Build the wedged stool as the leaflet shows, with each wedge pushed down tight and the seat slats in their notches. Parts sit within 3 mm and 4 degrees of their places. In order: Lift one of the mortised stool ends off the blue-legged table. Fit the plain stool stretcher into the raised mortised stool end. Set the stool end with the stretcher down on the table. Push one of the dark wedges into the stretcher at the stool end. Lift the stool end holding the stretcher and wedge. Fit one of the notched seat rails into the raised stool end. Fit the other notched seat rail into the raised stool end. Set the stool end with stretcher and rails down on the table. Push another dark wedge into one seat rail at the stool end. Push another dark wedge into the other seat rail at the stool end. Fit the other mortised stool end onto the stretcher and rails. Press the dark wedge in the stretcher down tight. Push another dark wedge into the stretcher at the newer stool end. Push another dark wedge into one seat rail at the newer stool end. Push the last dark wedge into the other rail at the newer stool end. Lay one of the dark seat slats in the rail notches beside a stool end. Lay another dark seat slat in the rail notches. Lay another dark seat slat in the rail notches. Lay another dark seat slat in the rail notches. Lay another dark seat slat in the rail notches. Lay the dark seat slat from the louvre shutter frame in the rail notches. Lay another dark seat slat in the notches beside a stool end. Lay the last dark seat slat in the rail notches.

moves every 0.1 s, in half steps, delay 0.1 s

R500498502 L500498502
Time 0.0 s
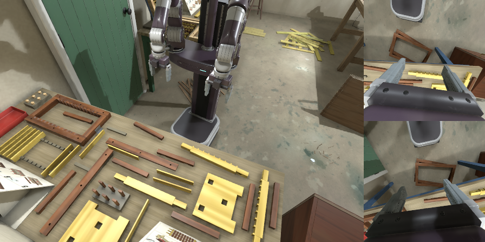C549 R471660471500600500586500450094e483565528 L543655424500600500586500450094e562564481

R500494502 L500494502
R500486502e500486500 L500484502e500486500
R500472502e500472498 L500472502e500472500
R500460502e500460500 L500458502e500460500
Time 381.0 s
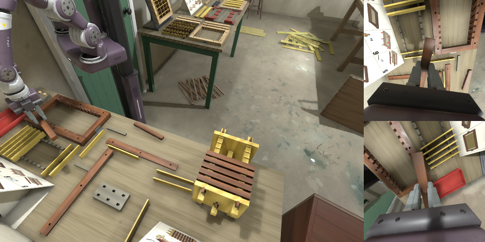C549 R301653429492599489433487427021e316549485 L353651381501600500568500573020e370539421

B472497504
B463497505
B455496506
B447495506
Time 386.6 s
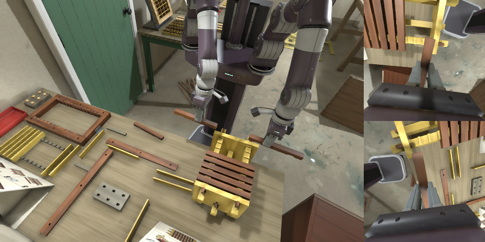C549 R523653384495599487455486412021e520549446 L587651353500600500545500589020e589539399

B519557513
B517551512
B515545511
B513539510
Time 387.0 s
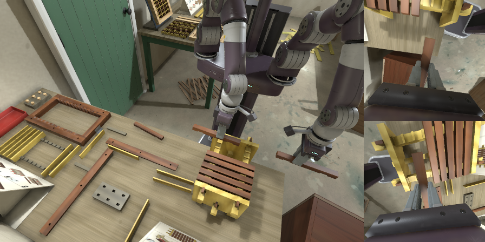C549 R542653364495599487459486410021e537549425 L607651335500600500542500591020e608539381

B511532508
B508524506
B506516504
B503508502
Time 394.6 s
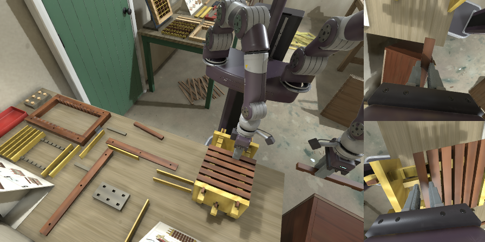C549 R558671353496599486463485408025e553560404 L620651325500600500540500592020e622539368

R498480502
R493464507
R483456513502502500500
R462460525
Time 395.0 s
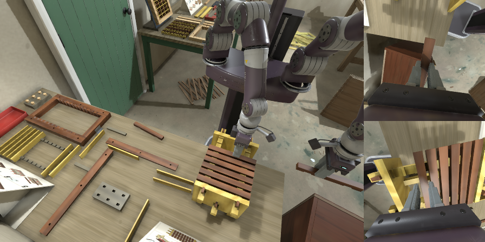C549 R557665353496599486463485408025e552557406 L620651325500600500540500592020e622539368

R437474541504504502500 L496498504
R412492555506504502500 L487500509
R395504565506504502500 L473500516498500498500
R387510569506506502500 L448504530496500498500
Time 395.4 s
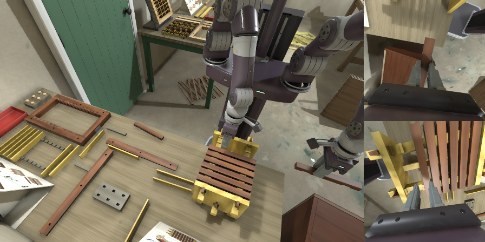C549 R543661362495599489460488409025e546550411 L618651326501600500540500592020e621539369

R383510572506506502516 L423506546494498498500
R383510572508506501500 L402510558494498500500
R383510572508506501500 L389512565492498503500
R384512574506506502500 L383516568492500505500
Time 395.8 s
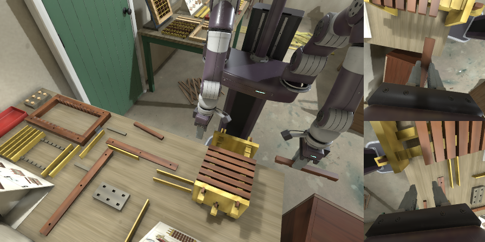C549 R519664376495600493457492410041e532548416 L601653335502600496539503592020e613537373

R382512574506506500500 L381516566492500505500
R379518570506506500500 L383516566494500506500
R379532568506504500500 L383514568495498508500
R381556568504504500500 L383514568497498510500
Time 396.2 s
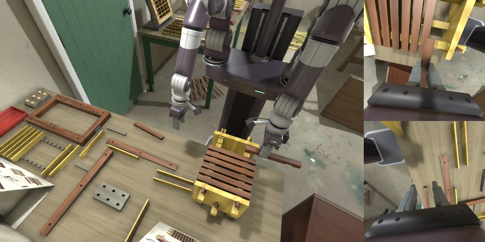C549 R495667391497600497453496412041e517549421 L577657348500599490538509592020e598538380

R383578572504506500500 L387514567497500512500
R387592571504506500500 L400518558499500510500
R395594567504506500500 L420524549501500510500
R412582555502504500500 L448528532
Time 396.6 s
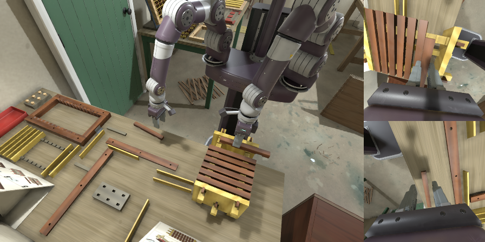C549 R471684405500600499450499414041e497561424 L555660361494599487537514592020e586541388

R433566543500504500500 L473530516
R462540527 L493522507
R483518513 L500512504
R494504504 L502504502
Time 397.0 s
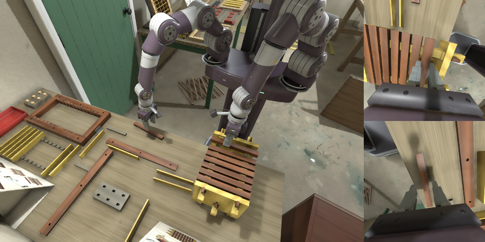C549 R459696413501600500448500415041e484575429 L549666364492599488537514592020e579546388

hold
hold
hold
hold
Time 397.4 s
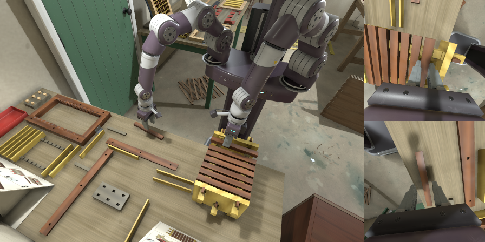C549 R458696413500600500448500415041e484576429 L549666364492599488537514592020e579547388

L504498500
R504498500 L508498499
hold
R504498500 L504500500
hold
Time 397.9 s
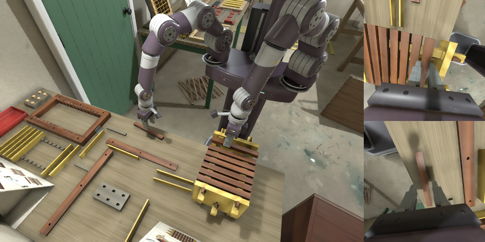C549 R458697413500600500448500415041e484576429 L550666364492599488537514592020e579547388

hold
hold
L502502500498500498500
L500508500498502496500
